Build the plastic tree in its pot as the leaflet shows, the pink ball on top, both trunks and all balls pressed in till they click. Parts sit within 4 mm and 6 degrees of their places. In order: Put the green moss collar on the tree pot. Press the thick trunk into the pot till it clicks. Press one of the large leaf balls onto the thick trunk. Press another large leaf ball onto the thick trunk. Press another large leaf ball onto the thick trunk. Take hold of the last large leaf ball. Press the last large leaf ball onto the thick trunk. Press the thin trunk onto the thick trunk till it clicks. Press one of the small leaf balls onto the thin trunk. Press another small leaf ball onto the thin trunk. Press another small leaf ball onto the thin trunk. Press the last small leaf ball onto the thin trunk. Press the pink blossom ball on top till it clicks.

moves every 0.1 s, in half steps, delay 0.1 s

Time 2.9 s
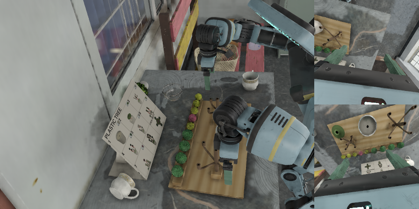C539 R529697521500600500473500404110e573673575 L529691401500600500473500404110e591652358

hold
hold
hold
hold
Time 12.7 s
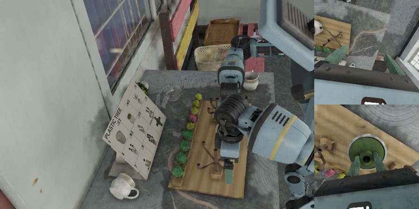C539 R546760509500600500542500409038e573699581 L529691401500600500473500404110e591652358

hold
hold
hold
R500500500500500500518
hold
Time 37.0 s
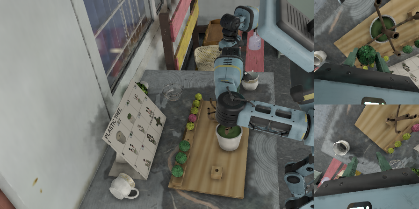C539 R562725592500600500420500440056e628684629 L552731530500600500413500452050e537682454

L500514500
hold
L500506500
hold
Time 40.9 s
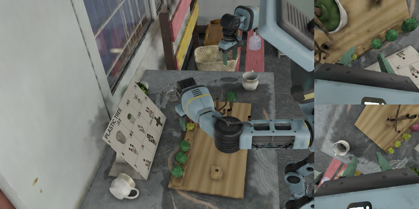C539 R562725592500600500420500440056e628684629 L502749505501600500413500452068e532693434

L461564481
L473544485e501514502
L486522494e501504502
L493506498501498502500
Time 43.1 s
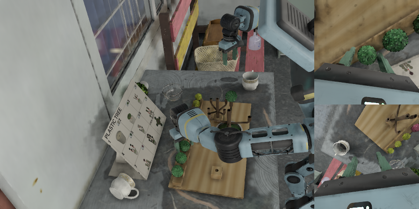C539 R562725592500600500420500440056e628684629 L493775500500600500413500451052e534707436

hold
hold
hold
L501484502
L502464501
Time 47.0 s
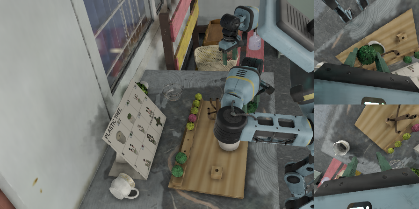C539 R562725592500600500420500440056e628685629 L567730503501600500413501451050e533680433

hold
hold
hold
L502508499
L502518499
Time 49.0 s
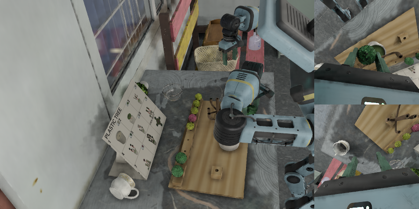C539 R562725592500600500420500440056e628685629 L567733503500600500413500451050e533682433

hold
hold
L500502500499500498500
hold
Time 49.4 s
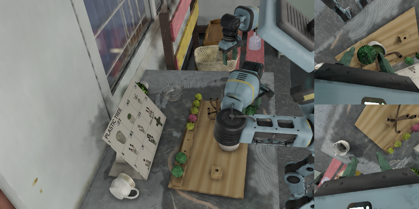C539 R562725592500600500420500440056e628685629 L567733503501600501413501451068e533682433

hold
hold
hold
L500480500
L498460499
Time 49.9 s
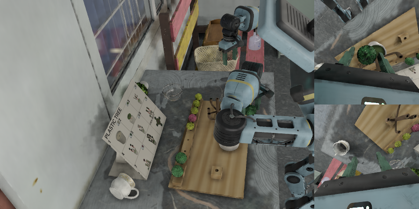C539 R562725592500600500420500440056e628685629 L567732503501600501413501451068e533681433

L493442498e506462492
L479436494
L448456487
L418490477
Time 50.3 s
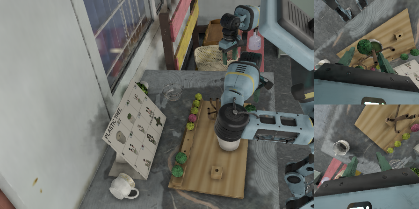C539 R562725593500600500420500440056e628684629 L562720501501600501413501451068e534675429

L403510475
L401522476
L406538481499500502500
L413552483
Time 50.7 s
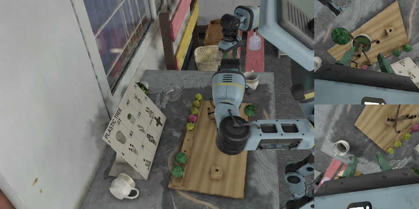C539 R562725592500600500420500440056e628684629 L541725496501600500413501451068e533681419

L418560483e499530475
L418562483e500528479
L419562481
L419562481
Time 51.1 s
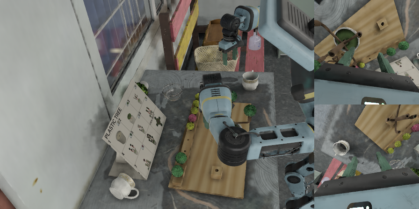C539 R562725592500600500420500440056e628684629 L523737491501600500413501451068e533688415

L419562483
L419556483
L419556483
L417560481
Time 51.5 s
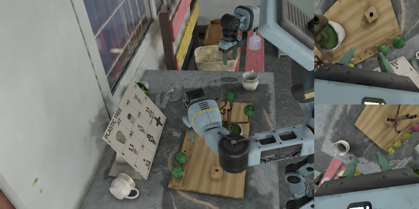C539 R562725592500600500420500440056e628684629 L506750487501600500413501451068e533695415

L419560483
L426554485e498518521
L442542488
L460528493
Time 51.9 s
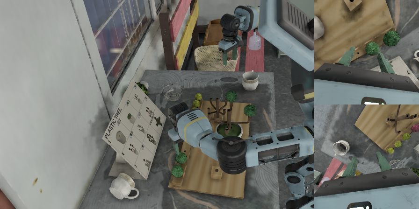C539 R562725592500600500420500440056e628684629 L491762483501600500413501451068e533700419

L478512496
L491506499
L500502500501500502500
hold
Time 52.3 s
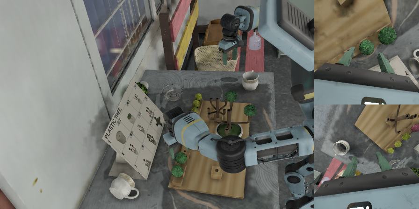C539 R562725592500600500420500440056e628684629 L488764482500600500413500451068e533701420

hold
hold
L500512500
L499524498
L501540498
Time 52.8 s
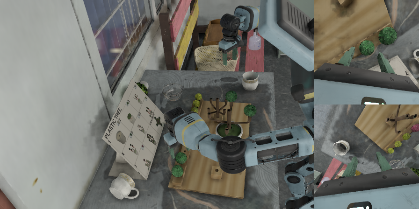C539 R562725592500600500420500440056e628684629 L488766482500600500413500451068e533702420

L500544500
L500542500
L500528500
L502516499
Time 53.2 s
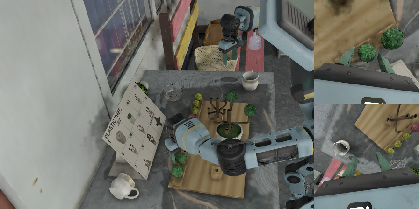C539 R562725592500600500420500440056e628684629 L488774482500600500413500451068e534706421

hold
hold
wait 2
L500500500500500500471
hold
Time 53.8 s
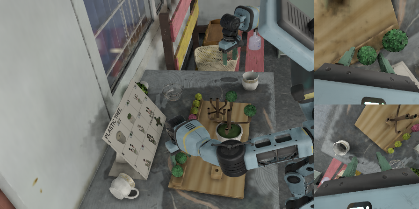C539 R562725592500600500420500440056e628684629 L488776482500600500413500451068e534707421

hold
hold
hold
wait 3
L500482500
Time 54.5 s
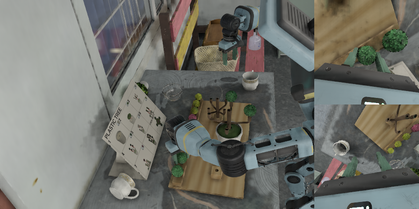C539 R562725592500600500420500440056e628684629 L488776482500600500413500451050e534707421

L502462501
L509440510e494466495
L522428518e493460498
L538424534e495460506
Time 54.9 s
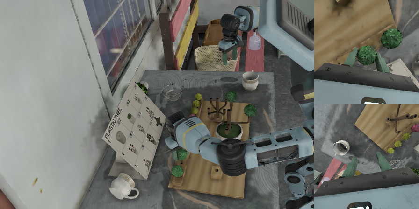C539 R562725592500600500420500440056e628684629 L489766483500600500413500451050e533700420

L552426547
L560428553
L564430552
L564428552
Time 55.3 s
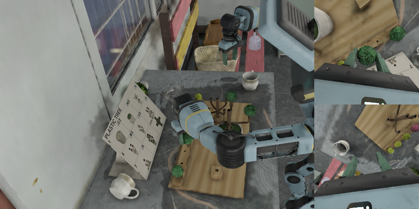C539 R562725593500600500420500440056e628684629 L500750493500600500413500451050e532693423

L563428554
L560430553499500498500e502460539
L560430553
L559430551501500498500
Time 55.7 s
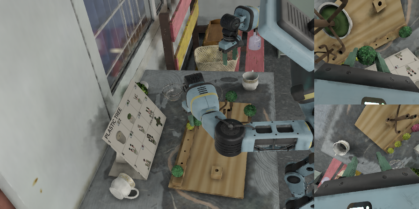C539 R562725592500600500420500440056e628685629 L514735505500600500413500451050e532685431

L559432549
L545448538
L528464525
L514482510
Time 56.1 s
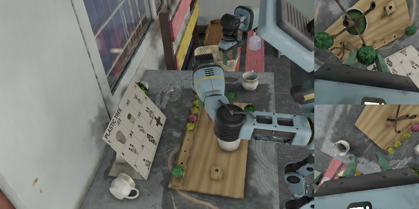C539 R562725593500600500420500440056e628685629 L524722514501600501413501451050e534680439

L503494503
hold
hold
L498500501
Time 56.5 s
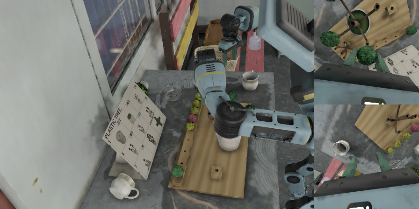C539 R562725592500600500420500440056e628685629 L525721515501600501413501451050e534679439

hold
hold
hold
L499514498
L501526496
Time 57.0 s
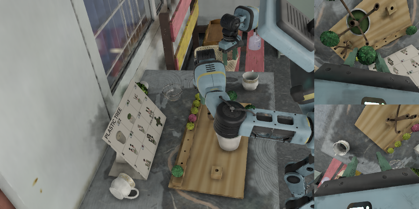C539 R562725592500600500420500440056e628685629 L525721515501600501413501451050e534679439

L499534496
L499534498e498512494
L500528500
L498520501
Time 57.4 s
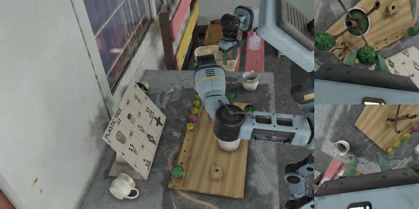C539 R562724592500600500420500440056e628684629 L525728515501600501413501451050e533682438

L498514501
hold
L500500500
hold
L500502500
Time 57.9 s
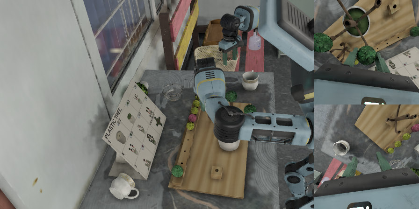C539 R562725592500600500420500440056e628684629 L525730515501600501413501451050e533684438

L500510500
L500518500
L498518501
L498512501
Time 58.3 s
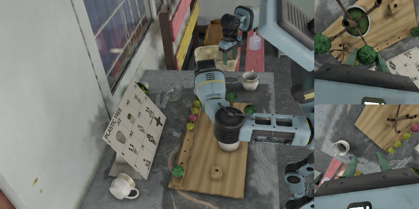C539 R562725592500600500420500440056e628684629 L525733515501600501413501451050e533685438

L500508500
L500506500
hold
hold
hold
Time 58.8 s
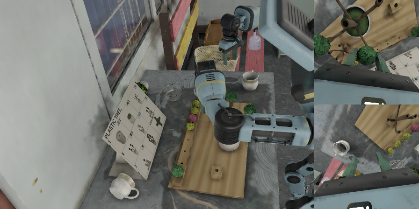C539 R562725592500600500420500440056e628684629 L525733515501600501413501451050e533685438

L499502498
L499500498
L500498500
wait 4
L498498501499500498518
L498500501
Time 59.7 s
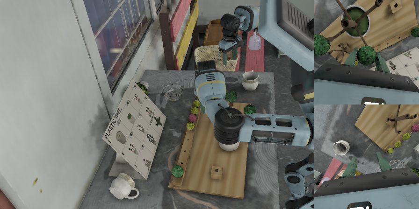C539 R562725592500600500420500440056e628684629 L525733515501600500413501451054e533685438

hold
hold
hold
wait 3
L502480499
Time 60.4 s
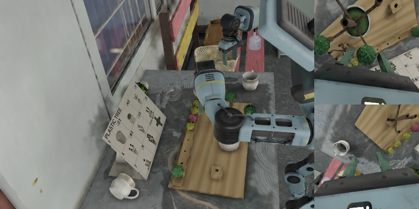C539 R562725592500600500420500440056e628684629 L525733515501600500413501451068e533686438

L501458498
L496436495
L490428486e505458494
L465444462
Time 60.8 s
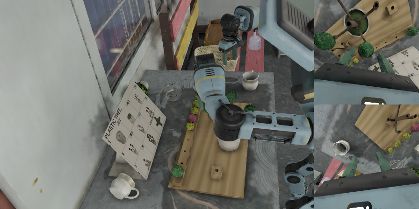C539 R562725593500600500420500440056e628684629 L524721513501600501413501451068e534679438

L443472438
L433508426
L437536431501500502500
L446558439
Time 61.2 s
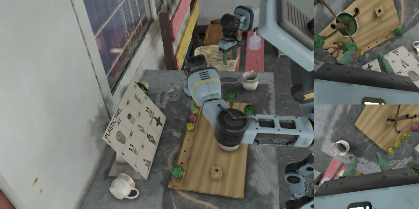C539 R562725592500600500420500440056e628684629 L511721499501600501413501451068e533681426

L450568444e498530453
L450572446
L452572446
L454576445
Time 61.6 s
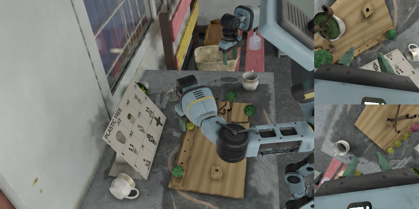C539 R562725592500600500420500440056e628684629 L501736487501600501413501451068e533688417

L453574443
L453574441
L451572442499500502500
L451572444e504526480
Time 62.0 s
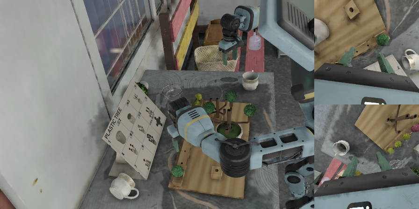C539 R562725592500600500420500440056e628684629 L491752474500600500413501451068e534696410

L455568449e504522484
L467552460
L477534472
L486514488
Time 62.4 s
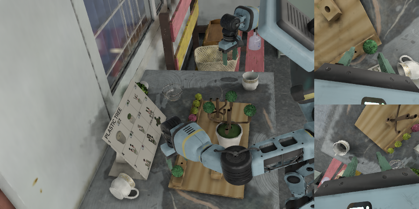C539 R562725592500600500420500440056e628684629 L484764465500600500413500451068e535700408

L494506495
hold
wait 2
L499510498
L497522497
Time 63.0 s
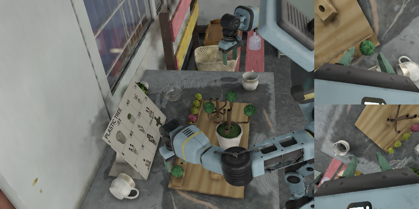C539 R562725592500600500420500440056e628684629 L483765465500600500413500451068e535701408

L497538497
L500546500
L500540500
L498526501
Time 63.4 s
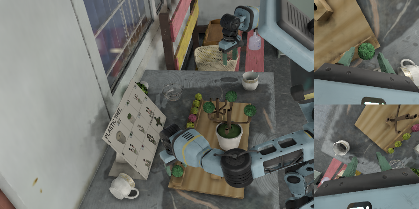C539 R562725592500600500420500440056e628684629 L483773464500600500413500451068e535705409

L500514500
L500506500
hold
hold
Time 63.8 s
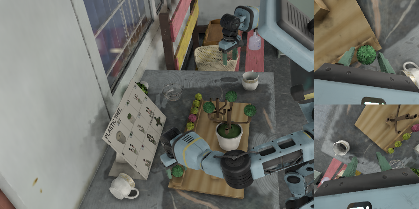C539 R562725592500600500420500440056e628684629 L482776464500600500413500451068e535706409

hold
L500500500500500500471
hold
hold
hold
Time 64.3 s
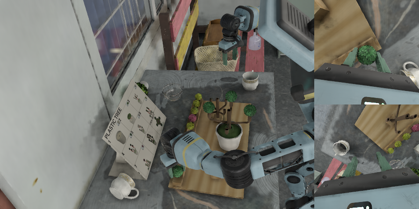C539 R562725592500600500420500440056e628684629 L482776464500600500413500451050e535706409

hold
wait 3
L500482500
L502462499
L510442505
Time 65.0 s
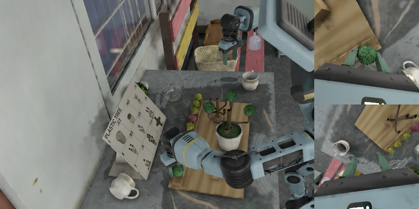C539 R562725592500600500420500440056e628684629 L482772464499600500413500451050e535705409

L524432511e498464486
L548430519e500460481
L570434525
L580438530
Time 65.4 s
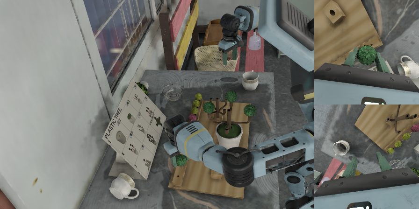C539 R562725592500600500420500440056e628684629 L492757468499600500413499451050e536697404

L581440532
L581438532
L583436533
L584440535e497468509
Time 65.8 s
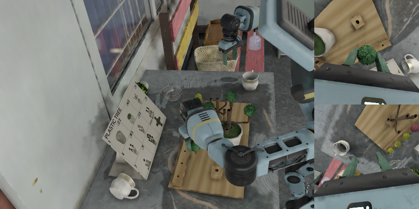C539 R562725592500600500420500440056e628684629 L507746474499600500413499451050e536694402

L582442536
L581442534
L581438534500500500500
L580438530
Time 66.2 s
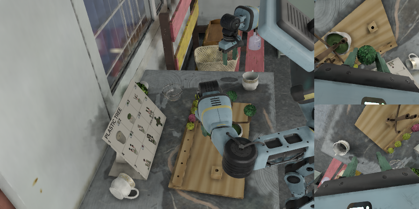C539 R562725592500600500420500440056e628684629 L526731483499600500413499451050e535685406

L573442528
L557456522
L538472515
L517486509
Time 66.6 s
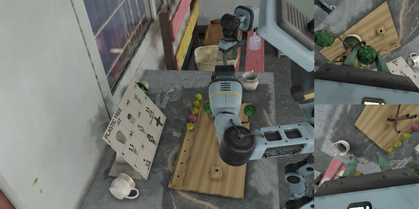C539 R562725593500600500420500440056e628684629 L538722487499600500413499451050e534681411

L505494503
hold
hold
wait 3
L499514498
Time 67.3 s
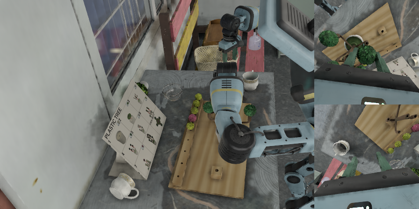C539 R562725592500600500420500440056e628684629 L540720488499600500413499451050e534680412

L501528498e499508498
L501538498e499512498
L502536499
L500528500
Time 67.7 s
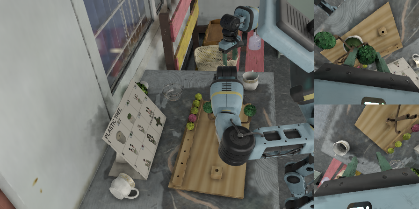C539 R562724592500600500420500440056e628684629 L540726488499600500413499451050e534682412

L499524498
hold
hold
hold
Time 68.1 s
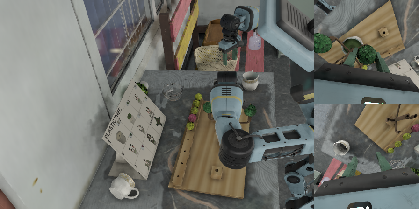C539 R562725592500600500420500440056e628684629 L540730488499600500413499451050e534684411

L500510500
L500518500
L500518500
L500514500
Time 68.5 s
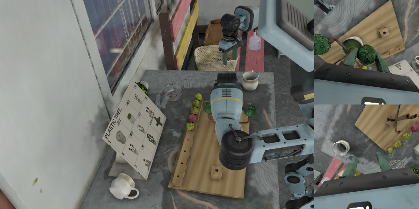C539 R562725592500600500420500440056e628684629 L540733488499600500413499451050e534686411

hold
L499506498
hold
hold
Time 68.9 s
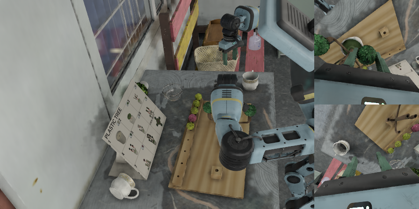C539 R562725593500600500420500440056e628684629 L540733488499600500413499451050e534686411

L500506500
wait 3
L499504498
L499500498
L499498498
hold
